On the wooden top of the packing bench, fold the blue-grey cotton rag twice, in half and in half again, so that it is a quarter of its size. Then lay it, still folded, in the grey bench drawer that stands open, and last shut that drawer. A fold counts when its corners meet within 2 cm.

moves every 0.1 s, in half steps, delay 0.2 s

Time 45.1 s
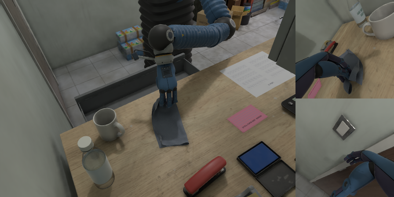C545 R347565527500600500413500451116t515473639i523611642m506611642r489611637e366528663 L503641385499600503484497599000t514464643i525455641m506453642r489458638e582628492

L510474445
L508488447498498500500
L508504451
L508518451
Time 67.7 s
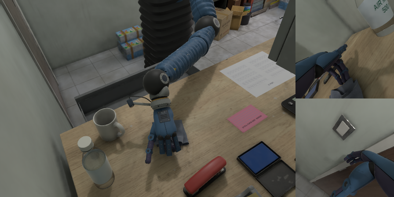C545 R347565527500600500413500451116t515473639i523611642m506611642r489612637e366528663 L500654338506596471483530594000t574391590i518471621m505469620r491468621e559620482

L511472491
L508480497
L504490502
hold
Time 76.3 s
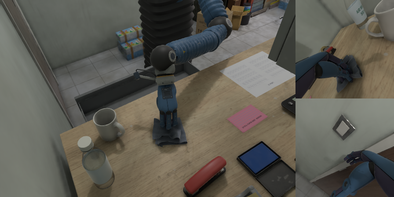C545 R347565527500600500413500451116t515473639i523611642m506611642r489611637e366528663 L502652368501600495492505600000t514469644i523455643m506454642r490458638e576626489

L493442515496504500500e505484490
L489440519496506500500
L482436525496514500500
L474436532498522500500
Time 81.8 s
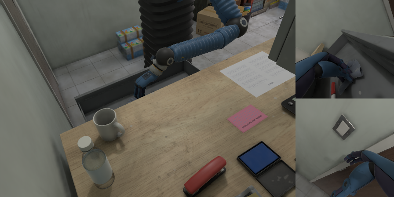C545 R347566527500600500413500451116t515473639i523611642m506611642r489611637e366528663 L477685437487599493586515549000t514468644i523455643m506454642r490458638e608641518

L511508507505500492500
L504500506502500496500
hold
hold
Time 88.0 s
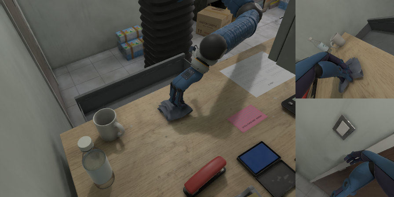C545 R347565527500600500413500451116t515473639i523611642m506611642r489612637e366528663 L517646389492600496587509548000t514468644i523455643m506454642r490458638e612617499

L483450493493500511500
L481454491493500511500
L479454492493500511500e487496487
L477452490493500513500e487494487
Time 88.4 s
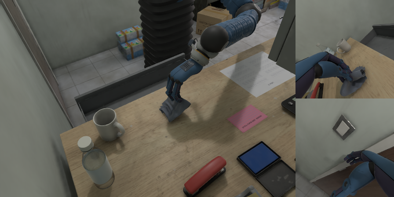C545 R347565527500600500413500451116t515473639i523611642m506611642r489611637e366528663 L514636387484598491586518548000t514468644i523455643m506454642r490458638e611617498

L479456492495500512500e483498487
L481462493495500510500
L486472495496500506500
L494484498
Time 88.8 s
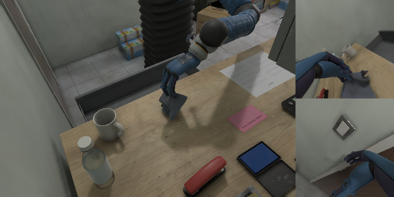C545 R347565527500600500413500451116t515473639i523611642m506611642r489612637e366528663 L508628384476596487584527547000t514468644i523455643m506454643r490458638e609616497

L500492502
hold
hold
hold
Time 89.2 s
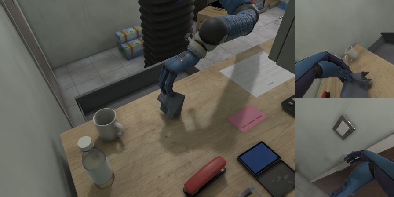C545 R347565527500600500413500451116t515473639i523611642m506611642r489612637e366528663 L507625383475596486584529546000t514468644i523455643m506454643r490458638e607616496

hold
hold
hold
hold
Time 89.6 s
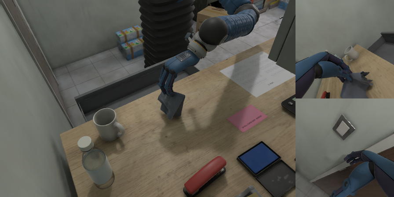C545 R347565527500600500413500451116t515473639i523611642m506611642r489612637e366528663 L507625383475596486584529546000t514468644i523455643m506454643r490458638e607616496

hold
hold
hold
hold
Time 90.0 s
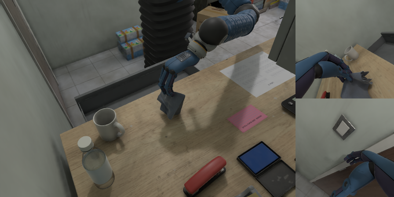C545 R347565527500600500413500451116t515473639i523611642m506611642r489611637e366528663 L507625383475596486584529546000t514468644i523455643m506454643r490458638e607616496

hold
hold
L486494495494500506500
L469494486491500515500
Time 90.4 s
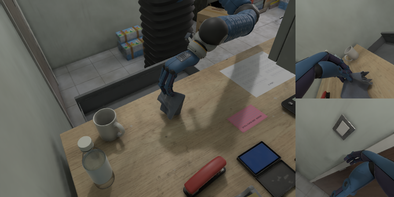C545 R347565527500600500413500451116t515473639i523611642m506611642r489612637e366528663 L507625383475596486584529546000t514468644i523455643m506454643r490458638e607616496

L458494479489500519500
L454494477488500521500
L458496481488500523500
L469500486488500521500
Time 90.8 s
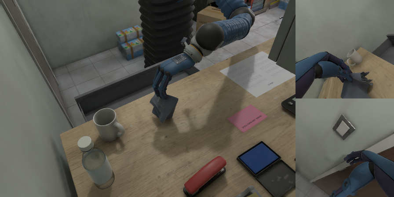C545 R347565527500600500413500451116t515473639i523611642m506611642r489611637e366528663 L500625379465592481580540544000t514468644i523454643m506454643r490458638e603620495

L494506496489500517500
L515512511493500511500
L530516520496500506500
L534514522498500504500
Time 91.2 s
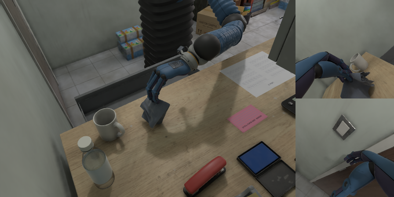C545 R347566527500600500413500451116t515473639i523611642m506611642r489611637e366528663 L495626376453584474574554541000t514468644i523454643m506454643r490458638e596628498

L538514523
L538510523498500502500
L538512523
L538510523500500500500
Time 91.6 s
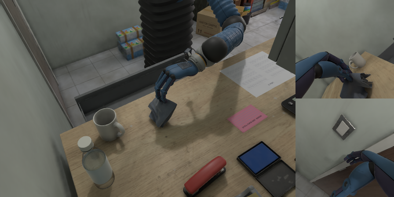C545 R347565527500600500413500451116t515473639i523611642m506611642r489611637e366528663 L502630380451583473573556540000t514468644i523454643m506454643r490458638e599634504

L534506522
L528506520
L517502513
L506498506
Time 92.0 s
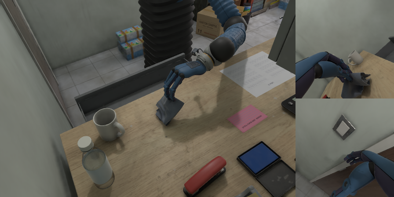C545 R347565527500600500413500451116t515473639i523611642m506611642r489612637e366528663 L509633384451583472572556540000t514468644i523454643m506454643r490458638e603637510

hold
hold
hold
L495496516502500498500
L490496529504500494500
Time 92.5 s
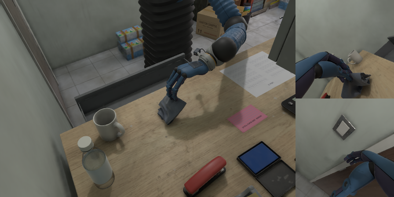C545 R347566527500600500413500451116t515473639i523611642m506611642r489612637e366528663 L510633385451583473572556540000t514468644i523454643m506454643r490458638e604638512

L489498535503500492500
L491498535503500492500
L493502535505500492500
L495504535505500490500
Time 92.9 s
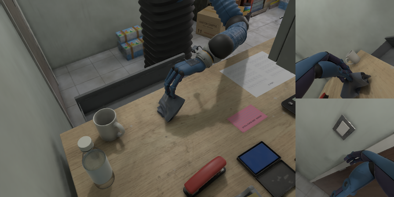C545 R347565527500600500413500451116t515473639i523611642m506611642r489612637e366528663 L509634389454585474574553541000t514468644i523454643m506454643r490458638e607637513

L496504532505500490500e518486499
L496502528505500492500e516486497
L497498518
hold
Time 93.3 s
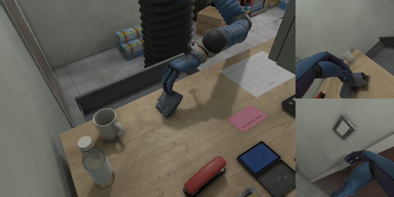C545 R347565527500600500413500451116t515473639i523611642m506611642r489612637e366528663 L508636396460589477578546543000t514468644i523454643m506454643r490458638e611636514

hold
L502496502
hold
hold
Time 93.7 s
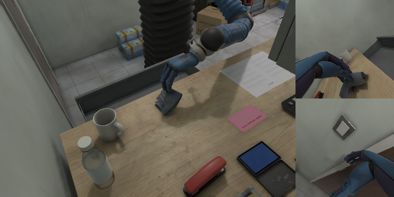C545 R347565527500600500413500451116t515473639i523611642m506611642r489612637e366528663 L507636398462590478579544544000t514468644i523454643m506454643r490458638e612635514

hold
L502494504
hold
hold
L500496504
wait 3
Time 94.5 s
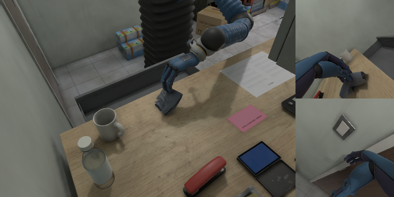C545 R347565527500600500413500451116t515473639i523611642m506611642r489612637e366528663 L508636398462590479579544544000t514468644i523454643m506454643r490458638e612635515

L513504507505500492500
L523516512509500483500
L529522516510500479500
L529522518512500479500
L527520516510500479500
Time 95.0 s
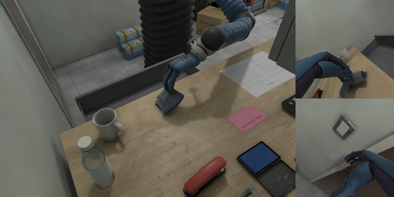C545 R347565527500600500413500451116t515473639i523611642m506611642r489611637e366528663 L510639400467593482581538545000t514468644i523454643m506454643r490458638e614633514

L523522512510500479500
L519520511511500481500
L519520511511500481500
L517520509511500483500
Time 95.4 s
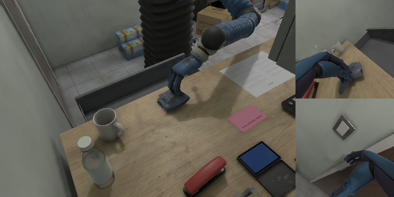C545 R347565527500600500413500451116t515473639i523611642m506611642r489611637e366528663 L517645403482598489585521548000t514468644i523454643m506454643r490458638e619627512

L515516509509500485500
L509508507505500490500
hold
hold
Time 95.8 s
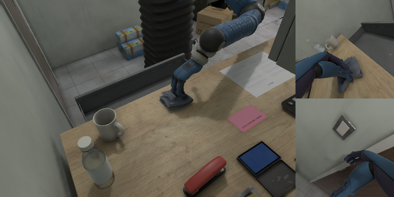C545 R347565527500600500413500451116t515473639i523611642m506611642r489611637e366528663 L521650405494600497587507549000t514468644i523454643m506454643r490458638e621622509

Lt501487499i498509496
Lt501491500i499505497m500501499r500496500
Lt501502501i500493499m500491500r500486501
Lt500512500i501482499m500485499r500482500
Lt500516500i500481499m500484499r500480500
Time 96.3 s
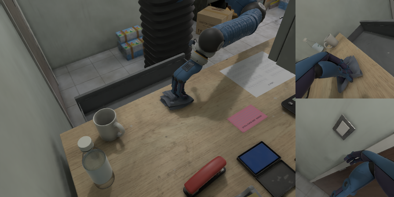C545 R347565527500600500413500451116t515473639i523611642m506611642r489611637e366528663 L521650405496600498587505549000t514468644i523454643m506453643r490458638e621621508

Lm500489500r500489499
Li499495500r500494500
Lr500498500
hold
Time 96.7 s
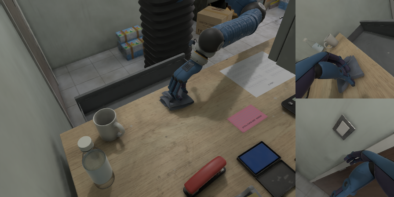C545 R347565527500600500413500451116t515473639i523611642m506611642r489611637e366528663 L521650405496600498587505549031t515482644i524435642m506436642r489435638e621621508

hold
L498478502
L494460500
L482454495504502494500
L465462489507502487500
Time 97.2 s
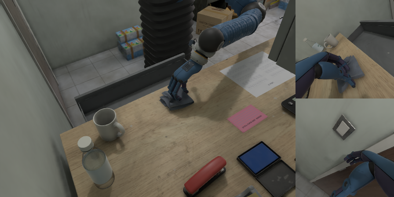C545 R347565527500600500413500451116t515473639i523611642m506611642r489611637e366528663 L521649405496600498587505549034t514483644i523434642m506435642r489433638e621620508

L446474480510500479500
L436484475512500475500
L442488478512500477500e448404418
L459490485509498483500e457422439
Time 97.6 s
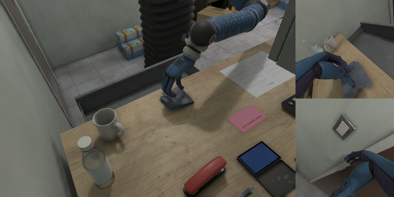C545 R347565527500600500413500451116t515473639i523611642m506611642r489611637e366528663 L514643402504600503588495548034t514483644i523434642m506435642r489433638e616610497

R502494506 L481490493503498492500
hold
hold
R502496504 L502496504
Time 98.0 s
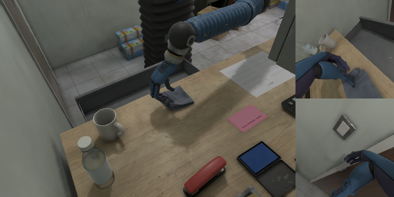C545 R347566526500600500413500451116t515473639i523611642m506611642r489612637e366528663 L506641398518598510585480548034t514483644i523434642m506435642r489433638e608594484

hold
L500496504t500505501i499494502m499504497r500501499
R500498504 Lt500518500i498479503m499518485r500513493
L500494504t501531498i496465501m499526465r501532470
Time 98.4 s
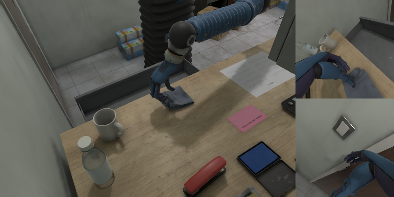C545 R347565527500600500413500451116t515473639i523611642m506611642r489611637e366528663 L506641398517598509586480548034t514483644i523434642m506435642r489433638e608594484

Lt500537494i494464498m501525448r502533448
Lt500527494i494477497m501512462r502518446
R500496502 Lm501504482r501503467
R500496502 Lm500501492r500501489
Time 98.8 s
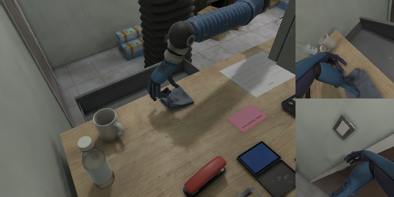C545 R347566527500600500413500451116t515473639i523611642m506611642r489612637e366528663 L505641398517598509586480548067t515512643i519399644m505463604r490466605e608594485

Lm500500494r500500496
hold
hold
hold
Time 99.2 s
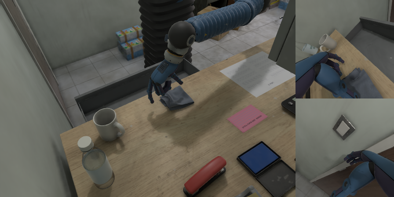C545 R347565527500600500413500451116t515473639i523611642m506611642r489611637e366528663 L506641398517598509586480548084t515527639i515389642m506466582r491470573e608594485

L502498504t500498501i500503500
L500500502t500495502i500506500
L500500502t500492502i500509500
L500500504t500490502i500510500
L502500504500500502500t500490502i500510500
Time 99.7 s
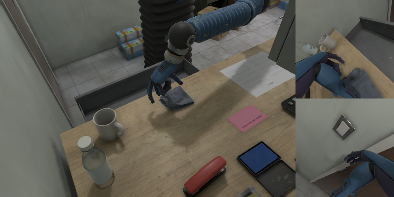C545 R347565527500600500413500451116t515473639i523611642m506611642r489612637e366528663 L505642398517598509586480548081t515525640i515393642m506466580r491469571e608594485

L502500504t500492502i500510500
L500500504498500502500t500490500i500510500
L500500504t500493499i500511500
Lt500495499i500511500
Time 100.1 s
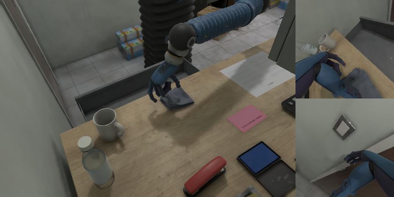C545 R347565527500600500413500451116t515473639i523611642m506611642r489612637e366528663 L505643398517598510586481548062t515513642i515406642m506466580r491469571e608595485

L500498502t500495500i500511500
L500500502t500493499i500511500
L500500502498500502500t500491499i500511500
L500500504t500493501i500505500
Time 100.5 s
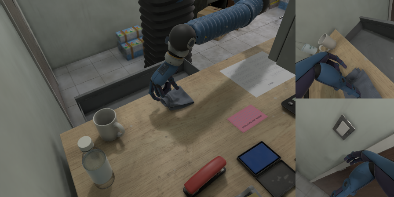C545 R347565527500600500413500451116t515473639i523611642m506611642r489612637e366528663 L505644398516598509586482548050t515507644i515420642m506466580r491469571e608596485

L502500504t500492501i500504500
L502498504t500490501
L500500502500500502500t500493501i500501500
L500500502t499497501i500505499m500500499r500499498
